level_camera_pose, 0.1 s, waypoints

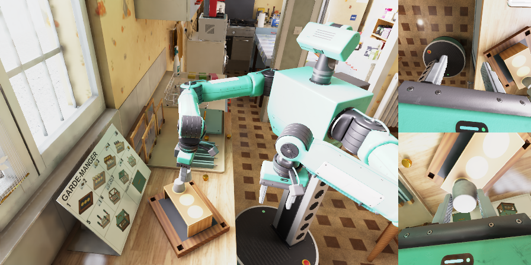R -26 636 671, -8 100 3, -23 1 -97, 44. L 235 539 466, 0 100 1, -97 0 24, 63. Base. Camera 837, 2 56 83, 100 -4 0
R494659418492600503477501403044 L559635366500600501403500524063 B500500500

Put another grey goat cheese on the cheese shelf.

R495662409492600502480500402039 L559635367500600500403500524063
